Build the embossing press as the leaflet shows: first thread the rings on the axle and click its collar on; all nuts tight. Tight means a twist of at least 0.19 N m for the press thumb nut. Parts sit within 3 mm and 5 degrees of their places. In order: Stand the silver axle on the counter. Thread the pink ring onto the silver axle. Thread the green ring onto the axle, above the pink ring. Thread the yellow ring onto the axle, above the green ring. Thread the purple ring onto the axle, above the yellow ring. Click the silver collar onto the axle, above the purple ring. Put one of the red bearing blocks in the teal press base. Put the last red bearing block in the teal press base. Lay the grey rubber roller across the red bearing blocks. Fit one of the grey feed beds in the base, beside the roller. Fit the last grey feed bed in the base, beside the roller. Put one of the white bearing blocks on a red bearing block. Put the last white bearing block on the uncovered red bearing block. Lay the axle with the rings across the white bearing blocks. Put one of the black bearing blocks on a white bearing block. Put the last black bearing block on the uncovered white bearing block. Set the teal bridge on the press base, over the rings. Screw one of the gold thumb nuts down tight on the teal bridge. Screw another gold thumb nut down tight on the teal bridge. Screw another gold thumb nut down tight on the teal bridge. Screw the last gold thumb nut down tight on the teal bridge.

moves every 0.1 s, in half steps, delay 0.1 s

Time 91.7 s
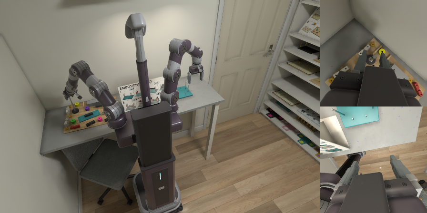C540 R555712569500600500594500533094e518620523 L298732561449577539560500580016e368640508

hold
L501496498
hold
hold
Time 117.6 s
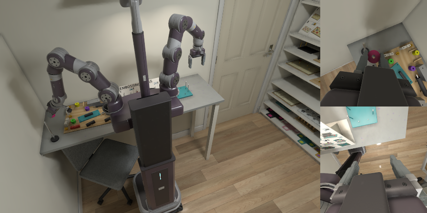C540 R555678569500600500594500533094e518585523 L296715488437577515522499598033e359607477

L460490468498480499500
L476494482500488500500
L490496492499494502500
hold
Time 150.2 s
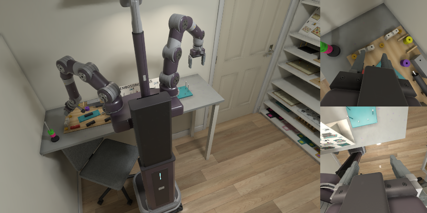C540 R555678569500600500594500533094e518585523 L306743529443577529546501589048e352632506

L488516570501520498500
L487516572501520498500
L487514572502518501500
L488514570502518501500
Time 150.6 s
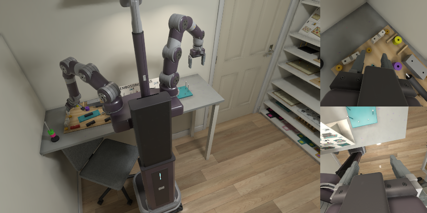C540 R555678569500600500594500533094e518585523 L303747545448577537558500582048e352638513

L488514570500518500500
L486514569500518500500
L488516570502518501500
L489516568502518501500
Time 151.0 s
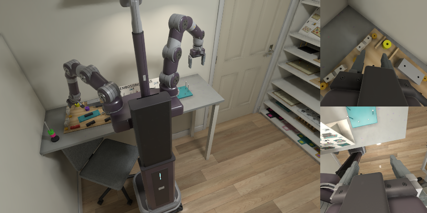C540 R555678569500600500594500533094e518585523 L300751561453577543568500573048e352645518

L489514568502520501500
L488512563502518501500
L491508548500514500500
L495504530500508500500
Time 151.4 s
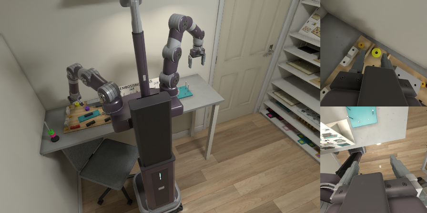C540 R555678569500600500594500533094e518585523 L297754576460577550578500563048e352654523

L498500512
hold
hold
hold
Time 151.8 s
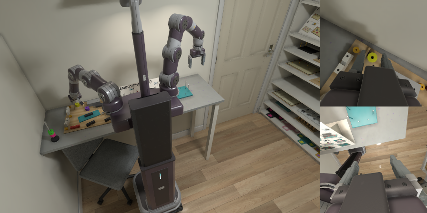C540 R555678569500600500594500533094e518585523 L297755579461577551579500561048e352655523

L499498497
hold
L499498496
hold
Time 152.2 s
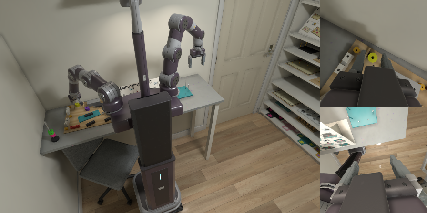C540 R555678569500600500594500533094e518585523 L297755579461577551579500561048e352655523

hold
hold
L500500500
L502506501
L502510501
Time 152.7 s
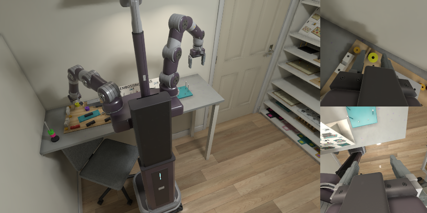C540 R555678569500600500594500533094e518585523 L296755579461577551579500561048e352656523

L502510501
L502508501
L502508501
L500508500
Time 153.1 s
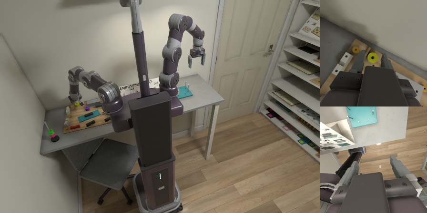C540 R555678569500600500594500533094e518585523 L297758580461577551579500561048e352658524

L501510498502502501500
L501510498
L500508500
L502508501
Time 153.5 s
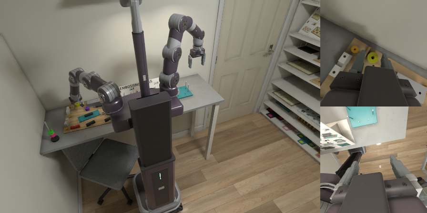C540 R555678569500600500594500533094e518585523 L296760580461576551580500561048e352661523

L502510501
L500508500
L500508500
L502508501
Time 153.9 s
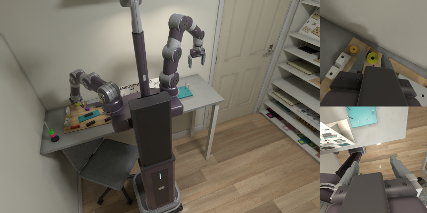C540 R555678569500600500594500533094e518585523 L296763580461576551580500561048e352664524

L502508501
L500506500
hold
hold
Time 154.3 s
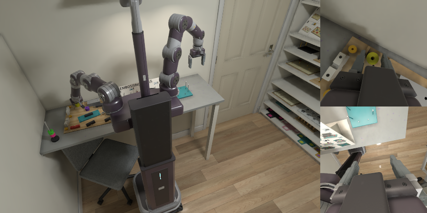C540 R555678569500600500594500533094e518585523 L296765581461576551579500561048e352666524

hold
L503498499500500500460
L503498499500500500460
L501498498500500500464
hold
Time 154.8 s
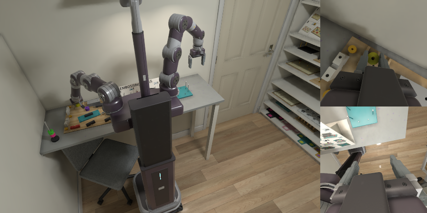C540 R555678569500600500594500533094e518585523 L297765581461576551579500561032e352666524

hold
hold
L503492497
L503486497
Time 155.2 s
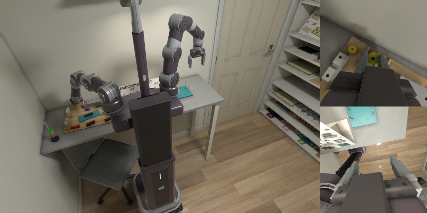C540 R555678569500600500594500533094e518585523 L297764581461576551579500561032e352665524

L501478498
L500470500
L503466499
L503462497
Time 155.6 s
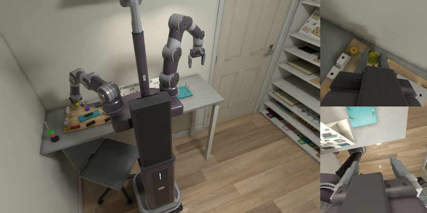C540 R555678569500600500594500533094e518585523 L296759581461576551579500561032e352660524

L507464485500498500500
L511464474500494500500
L514454463500490500500
L517446453498488499500
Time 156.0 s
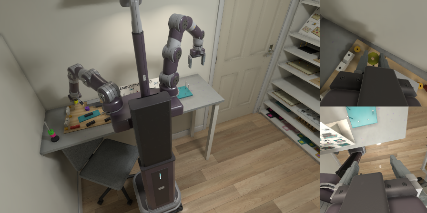C540 R555678569500600500594500533094e518585523 L298750576458576550577500564032e353649522

L516444444498488499500
L513448439498486499500
L508454435498484499500
L501460433500484500500
